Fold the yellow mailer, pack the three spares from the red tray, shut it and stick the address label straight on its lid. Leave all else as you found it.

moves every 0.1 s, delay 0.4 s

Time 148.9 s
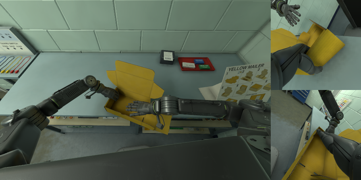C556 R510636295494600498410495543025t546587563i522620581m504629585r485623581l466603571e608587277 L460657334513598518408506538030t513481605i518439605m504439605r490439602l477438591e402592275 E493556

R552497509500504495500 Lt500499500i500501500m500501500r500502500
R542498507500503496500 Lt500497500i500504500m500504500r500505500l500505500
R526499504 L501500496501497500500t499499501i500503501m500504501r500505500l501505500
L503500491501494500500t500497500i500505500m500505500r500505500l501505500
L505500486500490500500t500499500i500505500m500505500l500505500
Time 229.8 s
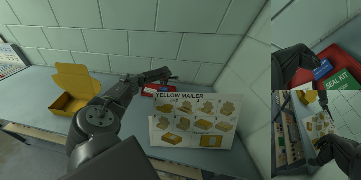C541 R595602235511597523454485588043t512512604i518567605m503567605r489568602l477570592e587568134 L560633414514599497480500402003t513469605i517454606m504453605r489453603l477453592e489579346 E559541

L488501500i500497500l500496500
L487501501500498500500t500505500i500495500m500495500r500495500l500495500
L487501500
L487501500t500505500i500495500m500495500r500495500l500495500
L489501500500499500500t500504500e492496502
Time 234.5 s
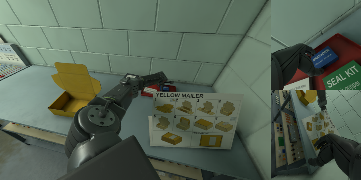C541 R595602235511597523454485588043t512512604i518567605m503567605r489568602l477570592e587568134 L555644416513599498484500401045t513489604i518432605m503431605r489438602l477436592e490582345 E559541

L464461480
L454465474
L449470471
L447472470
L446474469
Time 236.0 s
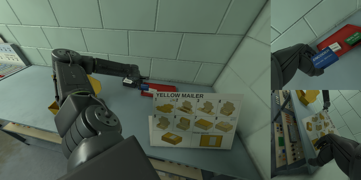C541 R596602235511597523454485588043t512512604i518567605m503567605r489568602l477570592e587568134 L500616385514599499484501401045t513489604i517432605m503431605r489438602l477437592e429543334 E559541

L440500467
L440500467
L440500468
L439499471
L438499475
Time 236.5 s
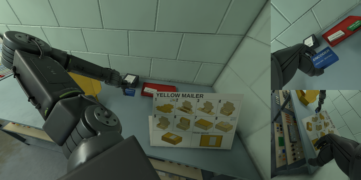C541 R596602235511597523454485588043t512512604i518567605m503567605r489568602l477570592e588568135 L478616373514599499484501401045t513489604i517432605m503431605r489438602l477437592e418528317 E559541

L436499480
L435500486
L434500493
L434500499
L433499504
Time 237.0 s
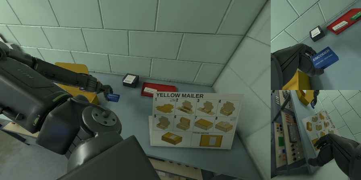C541 R596602236511597523454485588043t512512604i518567605m503567605r489568602l477570592e588568135 L449616361514599498484501401045t513489604i517432605m503431605r489438602l477437592e411520296 E559541

L434499508
L434499510e504501515
L437500511
L445499510
L456499508
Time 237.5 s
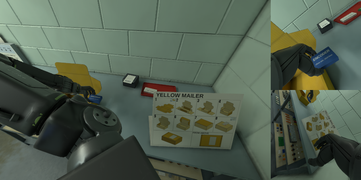C541 R596602236511597523454485588043t512512604i518567605m503567605r489568602l477570592e588568135 L423616361514599498484500401045t513489604i517432605m503431605r489438602l477437592e412517292 E559541

L473499505
hold
hold
hold
hold
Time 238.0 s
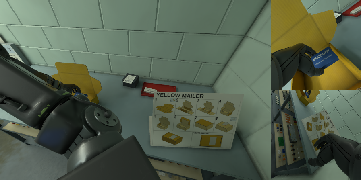C541 R596602235511597523454485588043t512512604i518567605m503567605r489568602l477570592e588568135 L401616365514599497484500401045t513489604i517432605m503431605r489438602l477437592e412519298 E559541

hold
hold
L501500499
hold
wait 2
L503510499
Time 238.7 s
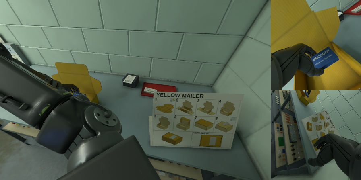C541 R596602236511597523454485588043t512512604i518567605m503567605r489568602l477570592e588568135 L401616365514599498484500401045t513489604i517432605m503431605r489438602l477437592e412520299 E559541

L506521499
L508534499
L509541498
L507546498500499500500
L504544499
L502538499
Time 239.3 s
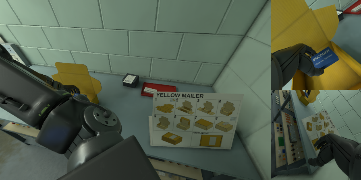C541 R596602236511597523454485588043t512512604i518567605m503567605r489568602l477570592e588568135 L402621365514599498484500401045t513489604i517432605m503431605r489438602l477437592e410524299 E559541

L501530499
L501521499
L500513499
L500507499
Lt501482497i500512499m500507499
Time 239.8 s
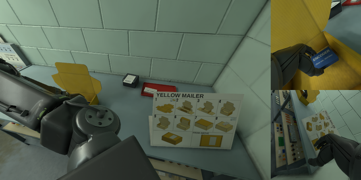C541 R596602235511597523454485588043t512512604i518567605m503567605r489568602l477570592e588568135 L404639365514599498485500401045t513489604i517432605m503431605r489438602l477437592e405539300 E559541

Lt500494500i500504500m500502500
Lt500501500i500499500m500499500r500499500l500499500
Lt500501500i500499500m500499500r500498500l500498500
Lt500501500i500498500m500498500r500497500l500497500
Lt500502500i500498500m500498500r500497500l500497500
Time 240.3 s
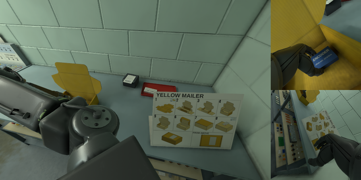C541 R596602236511597523454485588043t512512604i518567605m503567605r489568602l477570592e588568135 L404644365514599498485500401045t513489604i518431605m503431605r489438602l477437592e405542300 E559541

Lt500506500i500496500m500496500r500494500l500494500
Lt500504500i500497500m500497500r500491500l501494500
Li500499500m500499500
hold
Lt500499500l500499500
hold
Ll499499500
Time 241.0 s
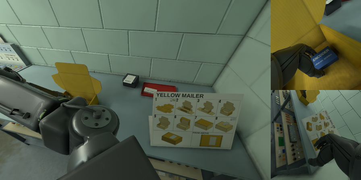C541 R596602236511597523454485588043t512512604i518567605m503567605r489568602l477570592e588568135 L404644365514599498485500401057t512495605i518426605m503426605r489428602l478428592e405542300 E559541

Ll499498500
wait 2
L500490500
L500479500
L500462499
L501449499
L505441498
L513442497500501499500
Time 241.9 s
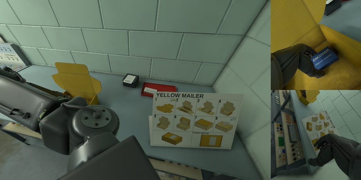C541 R596602235511597523454485588043t512512604i518567605m503567605r489568602l477570592e588568135 L404643365514599498485500401056t512494605i518427605m503426605r489427602l477425592e405540300 E559541

L529456494500503499500
L546473491500504499500
L558488489500504499500
L563495488500504499500
L564498489500504499500
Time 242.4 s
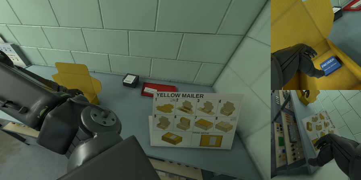C541 R596602236511597523454485588043t512512604i518567605m503567605r489568602l477570592e588568135 L408620364513599498484500401056t512494605i518427605m503426605r489427602l477425592e412520298 E559541

L564499492500505499500t500501500r500499500l500499500
L564500497500505500500
L564500502500504500500i500499500m500499500
L563500509500504499500t500501500e501512524
L562499515500503499500t500502500i500498500m500498500r500498500l500498499
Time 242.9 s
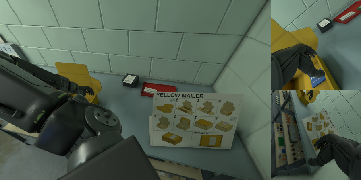C541 R596602236511597523454485588043t512512604i518567605m503567605r489568602l477570592e588568135 L431616360513599497479500402056t512494605i518427605m503426605r489426602l477425592e412516293 E559541

L560499521500503499500
L558500526500503500500t500502500i500498500m500498500r500498500l500497499
L556500530t500502500
L555500533501502499500t500503500i500498500m500498500r500498500l500496499
L554499534501502499500t500502500
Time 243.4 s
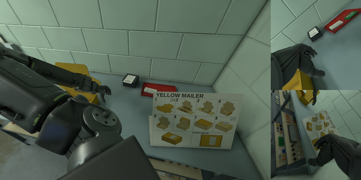C541 R596602236511597523454485588043t512512604i518567605m503567605r489568602l477570592e588568135 L461616364513599496473500404059t512496605i518425605m503425605r489424602l477425592e413521304 E559541

L554499535501502499500t500502500i500498500m500498500r500497500l500498499
L554499535501502499500i500498500
L554500535501502499500t500502500i500497500m500497500r500498500l499497499
L553502535501502500500i500498500
L552505535501502500500t500502500i500498500m500498500r500498500l500496498
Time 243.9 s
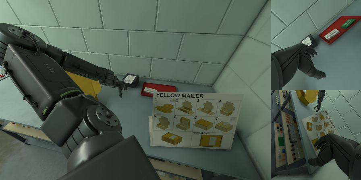C541 R596602235511597523454485588043t512512604i518567605m503567605r489568602l477570592e588568134 L483617377513599495470499405064t512499605i518423605m503423605r489422602l477422591e423528323 E559541

L552509535501502499500
L552513535501502499500t500502500i500498500m500498500r500498500l500497499
L551516534
L550518533501501500500t500502500m500498500r500498500
L544517529501501500500
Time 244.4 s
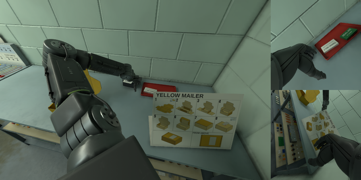C541 R596602235511597523454485588043t512512604i518567605m503567605r489568602l477570592e587568134 L509619393513599494467499406071t512502605i518419605m503419605r489419602l477420590e435545339 E559541

L535514523502501500500
L522508514502501500500
hold
L502500502
hold
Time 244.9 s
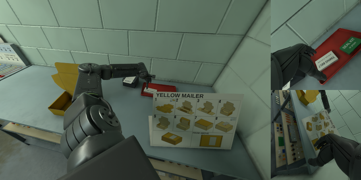C541 R596602235511597523454485588043t512512604i518567605m503567605r489568602l477570592e587568134 L528625406513599493465498406075t512504604i518417605m503417605r489417602l477418589e452569346 E559541

hold
hold
hold
hold
L498499500
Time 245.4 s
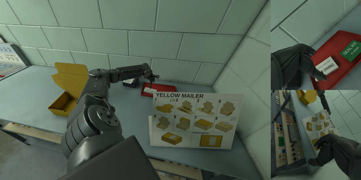C541 R596602235511597523454485588043t512512604i518567605m503567605r489568602l477570592e587568134 L532627409513599495464500407075t512505604i518417605m503417605r489417602l477418589e455572347 E559541

hold
hold
L499499499
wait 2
L499508499
L500518499
L500529499
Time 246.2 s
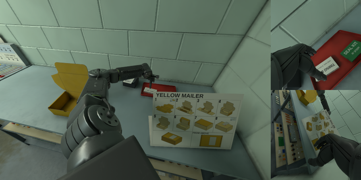C541 R596602235511597523454485588043t512512604i518567605m503567605r489568602l477570592e587568134 L531627409513599495464500407075t512505604i518417605m503417605r489417602l477418589e455572347 E559541

L500533499
L499532499e507511498
L499526499
L499519499
L500513499
hold
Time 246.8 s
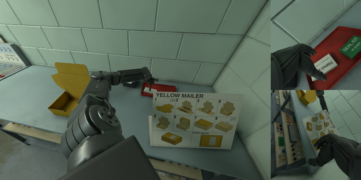C541 R596602235511597523454485588043t512512604i518567605m503567605r489568602l477570592e587568134 L531637409513599495464499407075t512505605i518417605m503417605r489417602l477418589e458576346 E559541

hold
hold
L499499499t500497500i500502500m500503500r500504500l500503501
Lt500495500i500504500m500505500r500506500l500505502
Li500504500r500506500l500505502
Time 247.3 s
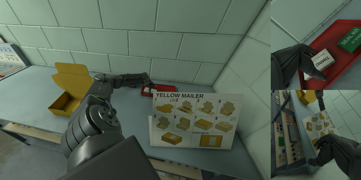C541 R596602235511597523454485588043t512512604i518567605m503567605r489568602l477570592e587568134 L531644409513599495464500407075t512505604i518417605m503417605r489417602l477418589e459579346 E559541

Lt500496500i500504500m500505500r500506500l500505501
Lt500496500i500504500m500505500r500506500l500505500
Lt500496500i500504500m500505500r500506500l499503500
Lt500496500i500504500m500505500r500505500l499500499
Lt500496500i500504500m500505500r500505500l499498498
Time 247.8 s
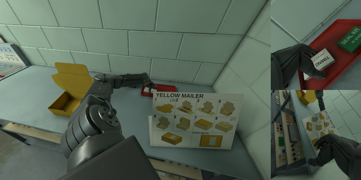C541 R596602235511597523454485588043t512512604i518567605m503567605r489568602l477570592e587568134 L531644409513599495464500407063t512499605i518423606m503423605r489425602l478428592e459579346 E559541

Lt500496500i500504500m500505500r500505500
Lt500496500i500504500m500505500r500505500
Lt500501500i500504500m500505500r500500501l500503499
Li500505500m501500500r500499500l500506500
Li500505500m500499500l500506500
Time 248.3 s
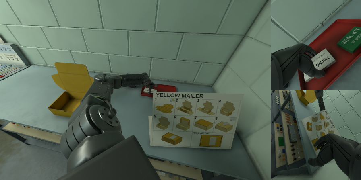C541 R596602235511597523454485588043t512512604i518567605m503567605r489568602l477570592e587568134 L531644409513599495464500407052t512494605i518429605m503430605r489432602l477431592e459579346 E559541

Li500502500l500506500
Lt501490500i500503500m500504500r500501500l500501500
Lt501480499i500507499m500506499r500502500
Lt502473496i500512498m500508498r500503500
Lr500503500l500502500
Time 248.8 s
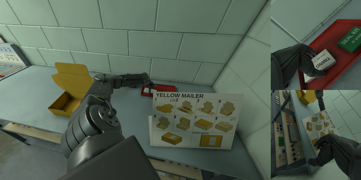C541 R596602235511597523454485588043t512512604i518567605m503567605r489568602l477570592e587568134 L531644409513599495464500407051t512496604i518433606m503432605r489432602l477437591e459579346 E559541

Lt501475496i499515497m500509498r501503500l500503500
Lt500476496r501503500
L499498499r500503500l501503500
L499490499
L498480498
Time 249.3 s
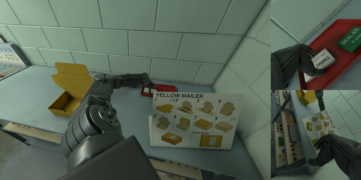C541 R596602235511597523454485588043t512512604i518567605m503567605r489568602l477570592e587568134 L531644409513599495464500407046t514492605i518433605m503433605r489434602l477437591e459579346 E559541

L492468494
L484460488t499475496r501503499l499500500
L471458480500499500500
L461460474
L455465469500498500500
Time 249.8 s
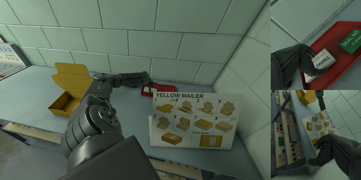C541 R596602235511597523454485588043t512512604i518567605m503567605r489568602l477570592e587568134 L531639408513599495464500407046t514492605i517434605m503434605r489435602l478439591e457576346 E559541

L452469467499498500500
L450474466
L448479465499498500500e470439473
L446485464e472446469
L445489463499498500500
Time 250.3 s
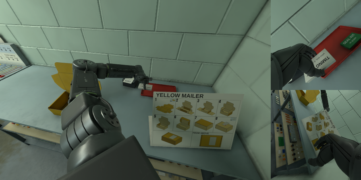C541 R596602235511597523454485588043t512512604i518567605m503567605r489568602l477570592e587568134 L515623398513599497466501406046t513492605i517434605m503434605r490435602l477439591e440554342 E559541

L444494463498498500500
L445497463498498500500
L445499463499498500500
L445500463499498500500
L444500463499498500500
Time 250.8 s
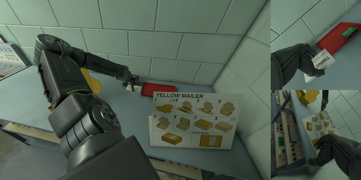C541 R596602235511597523454485588043t512512604i518567605m503567605r489568602l477570592e587568134 L493617384513599497469501405046t513492605i517434605m503434605r490435602l477439591e427531329 E559541

L443500464499498500500
L442500467499498501500
L440500471499498501500
L438500478499497501500
L436500484
